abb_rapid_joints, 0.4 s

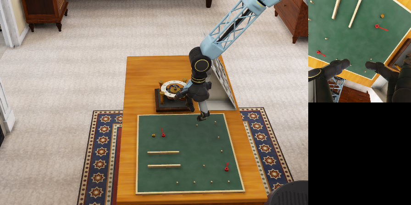R joints -4 38 7 105 -8 38 69, 701 105 164, 1 -1 -100, 60 -80 2, 40, tips 0 -39 163, 30 125 157, 0 25 160, -30 125 157. Torso joints 605. Camera 600 1388 1205, 17 -78 -61, -98 -21 -1
MoveAbsJ [-4.0,38.0,7.1,104.6,-8.2,37.7,69.2], vmax, fine, tool0;
g_MoveTo 40.2;
Set_thumb [0.0,-38.5,163.3];
Set_index [30.3,124.7,157.0];
Set_middle [0.0,25.0,160.4];
Set_ring [-30.3,125.0,156.6];
Set_torso [605.1];

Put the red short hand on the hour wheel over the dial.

MoveAbsJ [-8.6,36.2,10.3,112.5,-12.1,32.3,64.7], vmax, fine, tool0;
g_MoveTo 29.1;
Set_thumb [0.0,-27.7,158.2];
Set_index [30.3,124.6,157.1];
Set_middle [0.0,25.1,160.2];
Set_ring [-30.3,124.5,156.9];
